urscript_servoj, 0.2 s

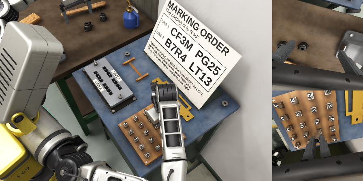R joints 122 67 -104 113 -73 99 -30, 376 -299 100, 0 0 -100, 97 -24 0, 12. L joints 121 43 -109 66 -70 102 -82, 518 323 164, 0 0 -100, -97 23 0, 110. Torso joints 355. Base. Camera 52 -487 912, 38 37 -85, 67 -74 -2
servoj([2.1299, 1.1710, -1.8187, 1.9753, -1.2671, 1.7357, -0.5280]) # right
rq_move(228) # right
servoj([2.1202, 0.7423, -1.8951, 1.1519, -1.2289, 1.7854, -1.4264]) # left
rq_move(0) # left
set_torso([0.355])
set_base([0.000, 0.000, 0.0000])

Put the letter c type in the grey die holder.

servoj([2.0991, 1.0237, -1.7969, 1.9743, -1.2293, 1.6740, -0.3926]) # right
rq_move(255) # right
servoj([2.1194, 0.7441, -1.8954, 1.1542, -1.2290, 1.7836, -1.4259]) # left
set_base([0.000, 0.000, -0.0003])
